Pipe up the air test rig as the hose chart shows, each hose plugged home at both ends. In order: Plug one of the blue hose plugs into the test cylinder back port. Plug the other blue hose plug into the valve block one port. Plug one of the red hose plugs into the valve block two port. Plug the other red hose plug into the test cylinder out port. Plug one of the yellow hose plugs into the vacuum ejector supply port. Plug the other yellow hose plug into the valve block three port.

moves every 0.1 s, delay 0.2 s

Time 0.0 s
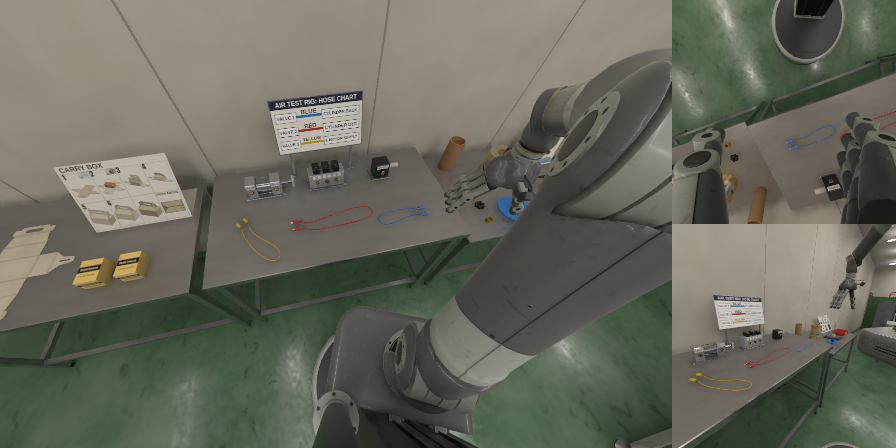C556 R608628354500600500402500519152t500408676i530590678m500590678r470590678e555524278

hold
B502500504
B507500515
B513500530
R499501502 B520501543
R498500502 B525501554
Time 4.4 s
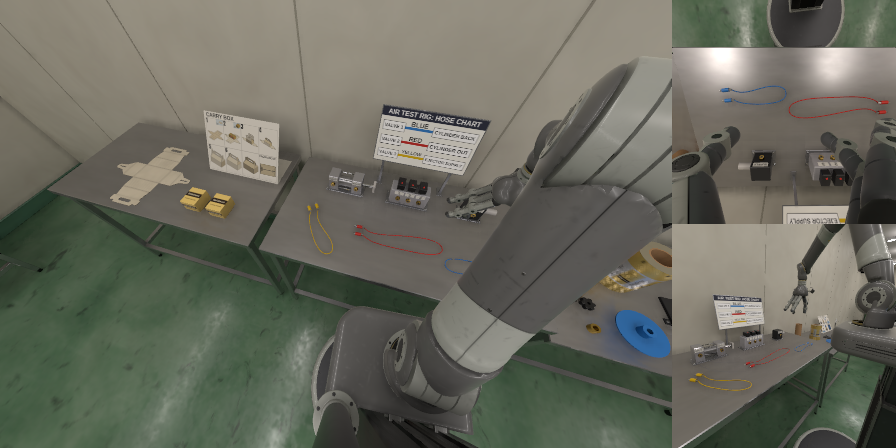C556 R622645351500600500408500539103t500430676i530619662m500557678r470619662e561528289

R519524496501517500500t500509500m500488494
R519523496501517499500t500510500m500488488
R519522496500517499500t500510499m500487484
R518522496500518500500t500510499m500489488
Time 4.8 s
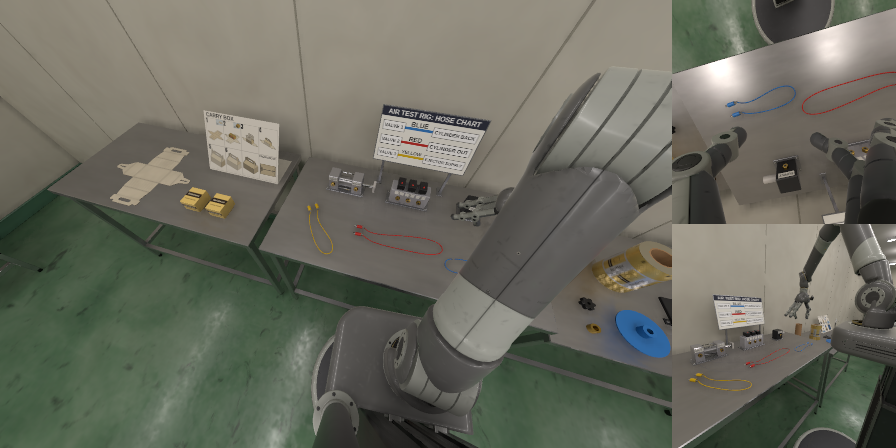C556 R631656349500600500421500562078t500440676i530619662m500542672r470619662e567533297

R518522496500519500500t500509499m500490494
R518521495500519499500t500512491m500491498
R517521496501518499500t500512487m500494499
R517522496501518500500t500513484m500495500e510515516
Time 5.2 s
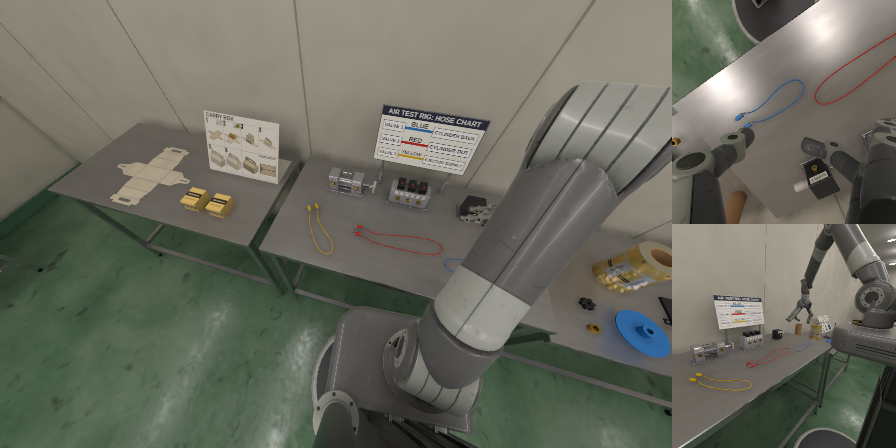C556 R639666347500600499443500582053t500452674i530619662m500528660r470619662e572539304

R518522496500518500500t500511489
R518522496500518499500t500509494
R518522495500518499500t500507498
R518523496501517499500t500505500
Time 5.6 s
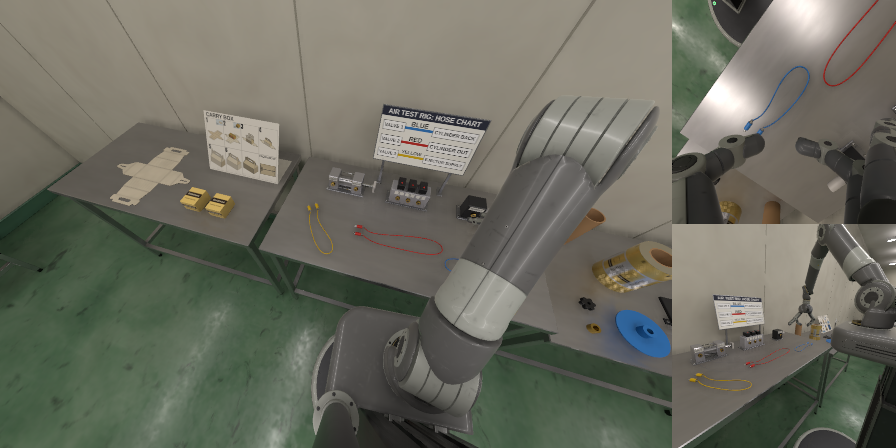C556 R647676345500600499468500595033t500467658i530619662m500524660r470619662e577546311

R519523496501517499500t500505501
R520524495500516500500t500504500i500505496m500498499r500505496
R520524496500515500500t500505499i500503498m500494498r500503498
R520525495501514499500t500500499i500505496m500498499r500505496
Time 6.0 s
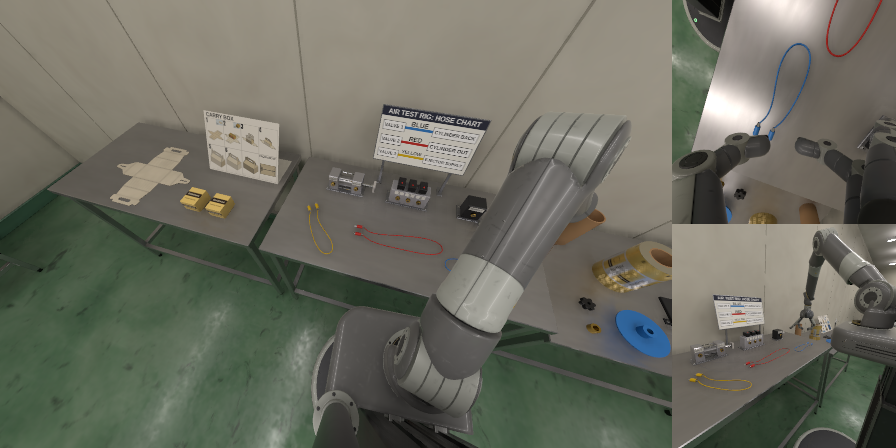C556 R656686343500600500494500600027t500473658i530620662m500523660r470620662e584555317

R521526495501512499500t500501500m500502500
R520525495500510500500m500504501
R520524496500507500500i500502498r500502498
R517520497501504499500
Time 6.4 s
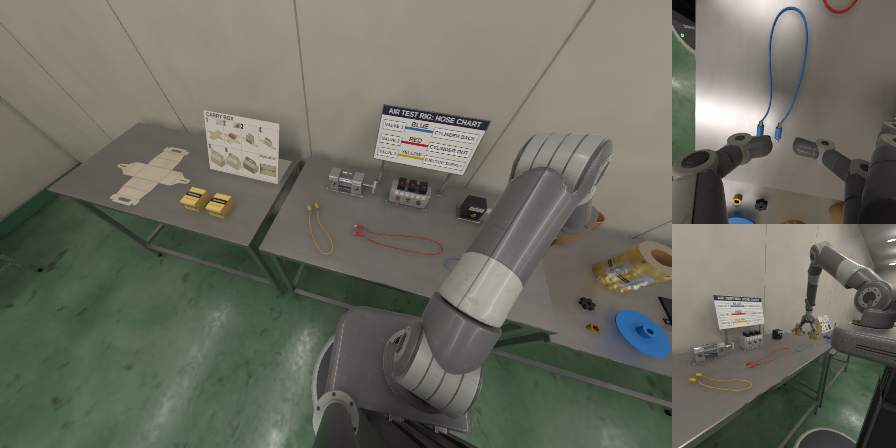C556 R665698341499600499514501599025t500474658i530623659m500522659r470623659e593565321

R513516497501502499500
R509511497
R505507499e503507503
R502503500
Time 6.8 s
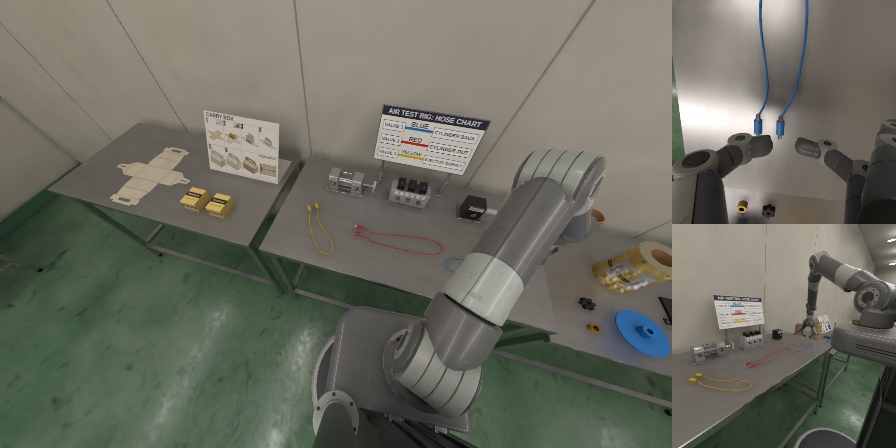C556 R671705340499600500518500598026t500474658i530623659m500524660r470623659e599572321

R501500500
hold
hold
hold
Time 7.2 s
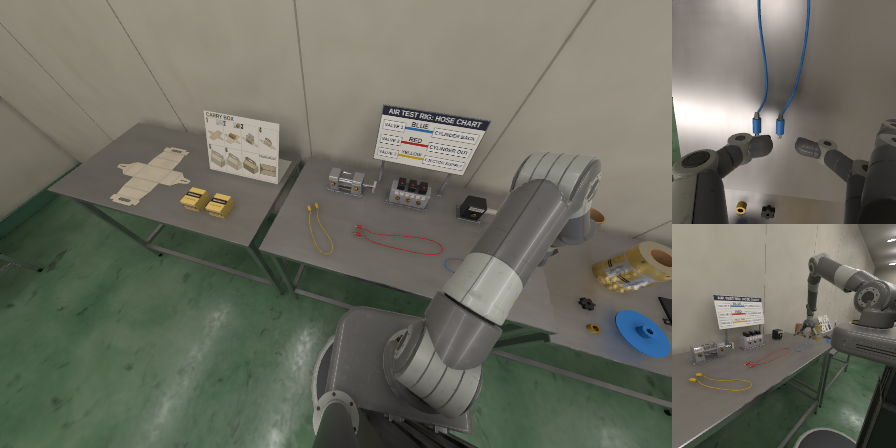C556 R672706339500600500518500598026t500474658i530623659m500524660r470623659e599573322

R499501500
R499506500
R499511501
R499517501
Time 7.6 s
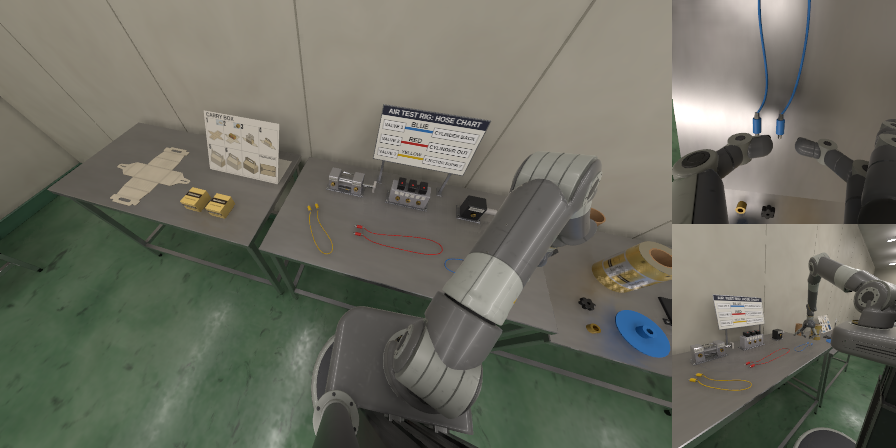C556 R672707340500600500518500598026t500474658i530623659m500524660r470623659e599574322

R499521501
R499519500
R499515499
R500510500
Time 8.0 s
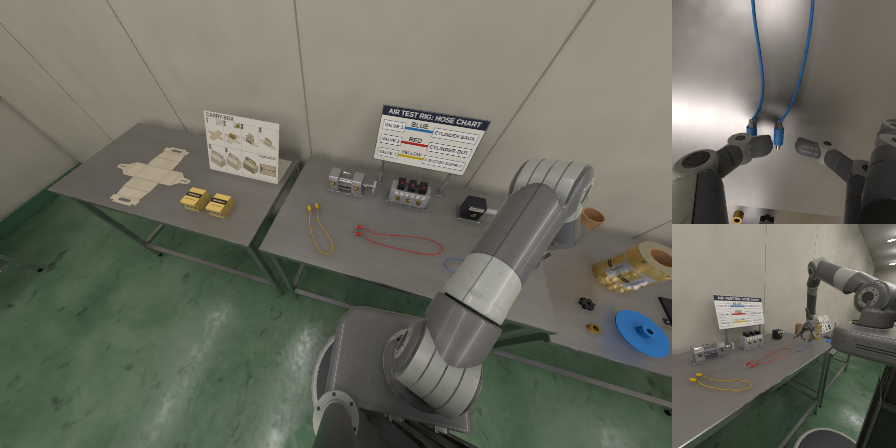C556 R671716340500600500518500598026t500474658i530623659m500524660r470623659e601579323

R500507501
R500504503
R500503506500498500500
R501503509500494500500
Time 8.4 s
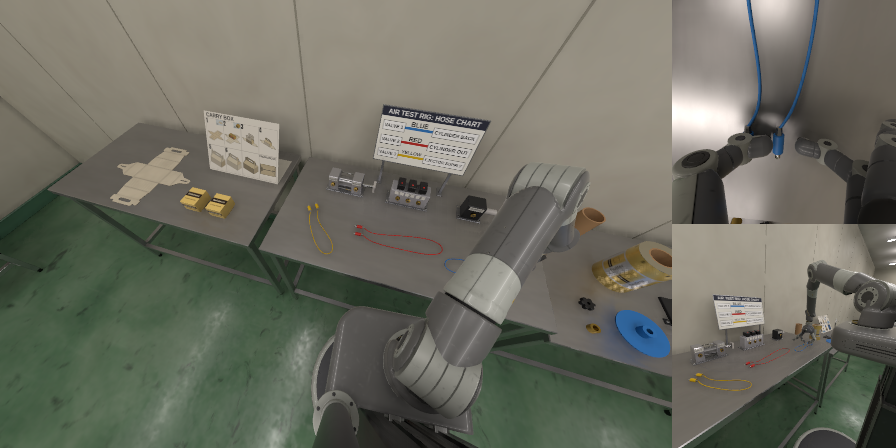C556 R672719340500600500518500598026t500474658i530623659m500524660r470623659e602581324

R502503511500491500500
R502503511501491500500
R502502509501493500500t500500501
R501502505501496500500
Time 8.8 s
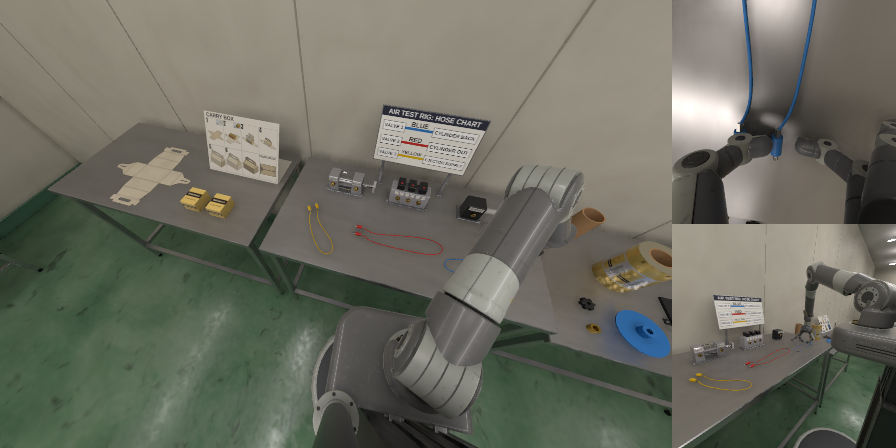C556 R672720344500600499507501600026t500474658i530623659m500524660r470623659e603583325

R500505502
hold
hold
hold
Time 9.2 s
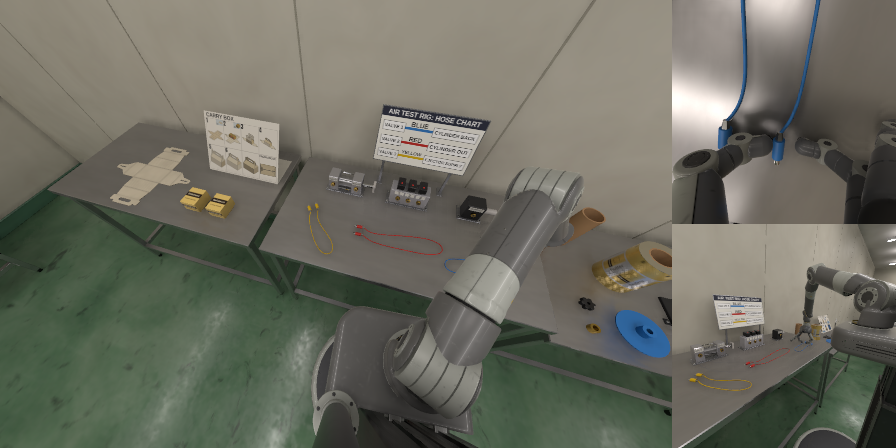C556 R673721346500600500504500600026t500474658i530623659m500524660r470623659e604585325

Rt500505500i500502498m500495500r500502498
hold
Rm500495500
Rt500503500m500495500
Rt500503500m500495500
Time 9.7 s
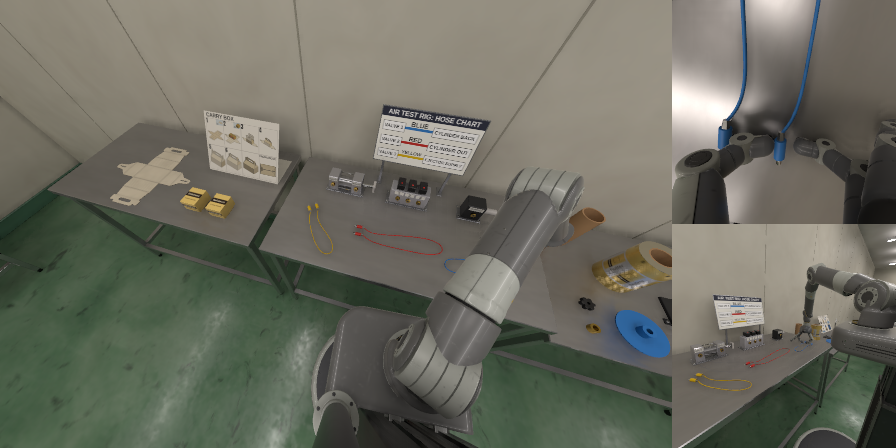C556 R673721346500600500504500600018t500478658i530622659m500520660r470622659e604585325

Rm500495500
Rt500504500m500495500
Rt500502498i500502498m500495497r500502498
Rt500509494i500499501m500484490r500499501
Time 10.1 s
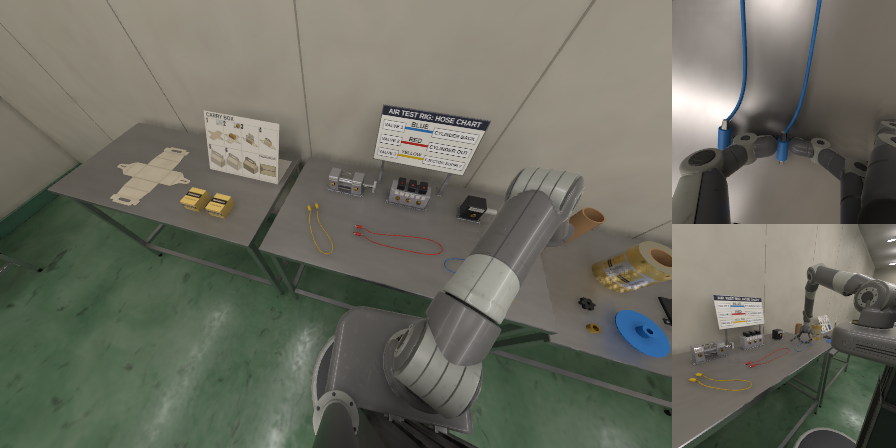C556 R673721346500600500504500600011t500481658i530622659m500515660r470622659e604585325

Rt500516489i500496504m500474481r500495504
R500498500t500518488i500492506m500472480r500492506
R500494499t500519489i500491507m500472481r500491507
R500488499i500492506m500472482r500492506
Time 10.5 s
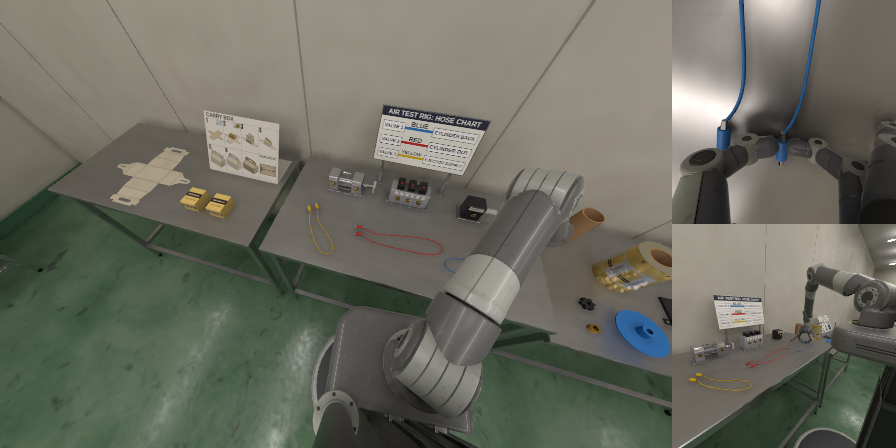C556 R673721346500600500504500600007t500482656i530618662m500512658r470618662e604584324

R499479500500499500500i500492505r500492505
R490476505501497500500i500492505m500472481r500492505
R476480512502496500500i500493504r500493505e481477502
R462487518503494500500i500492504r500492505e476476503
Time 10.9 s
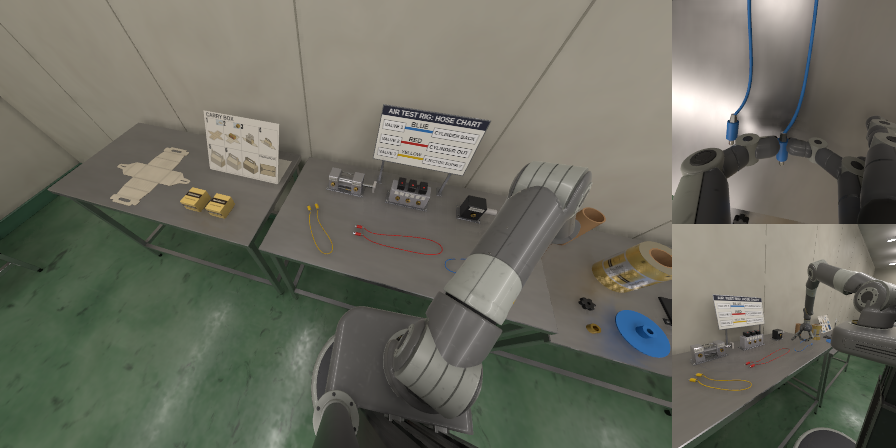C556 R671713347500600501502499600006t500483657i530608670m500513659r470608670e601578323

R451492523505492500500i500493504r500495503e476474500
R446495525506491501500i500494503r500501499
R444496526507489501500i500494503r500501499
R444497526508487502500i500496502r500499500
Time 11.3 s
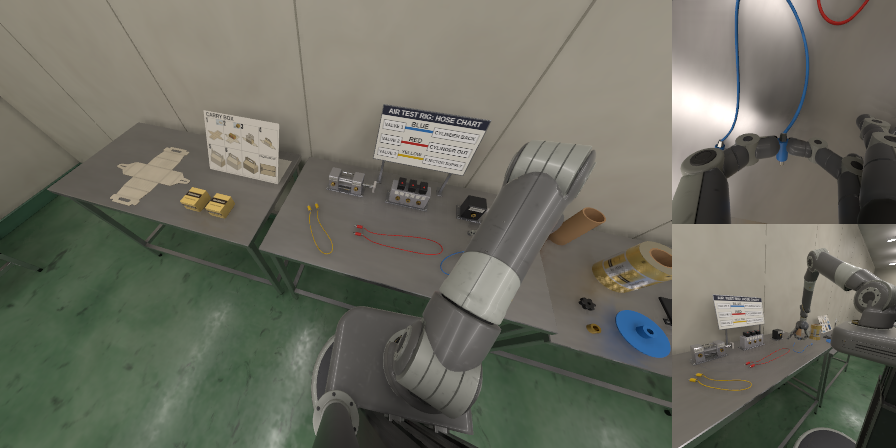C556 R651708356499600509490491599006t500483657i530600674m500513659r470602674e591566323

R444497526509487503500
R445497526509486503500i500498501r500496502e498485488
R445496526510485504500e502489488
R445496526510484505500r500496502
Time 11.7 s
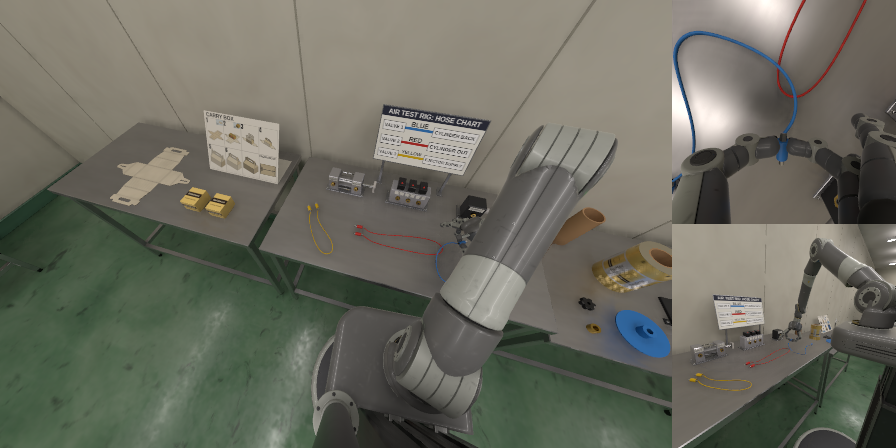C556 R626707369494598521471478593006t500483657i530596676m500513659r470601674e587558319

R446497525510483505500
R447497525510483506500
R447497526510484507500
R446497526510484508500e516510498
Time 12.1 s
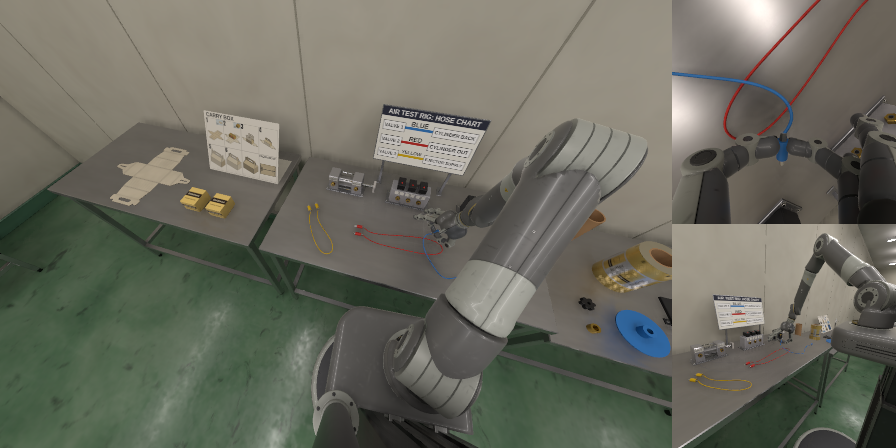C556 R601706380480593532450463578006t500483657i530595676m500513659r470597676e591556314

R447497526509483508500
R447498527509483509500
R447498527508484509500
R447497528507485509500
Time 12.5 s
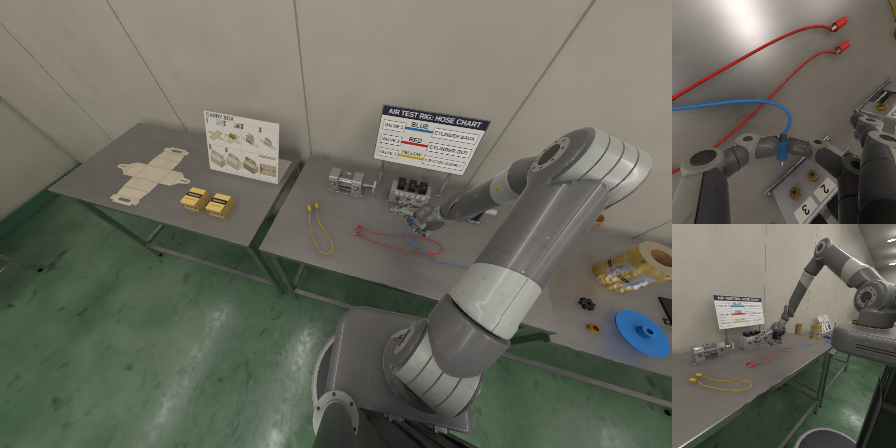C556 R576704392461585536438447558006t500483657i530595677m500513659r470597676e596562315

R445497528506485509500e498523519
R445498527505486509500e493524522
R445498528505487509500e491525523
R445498528504488508500
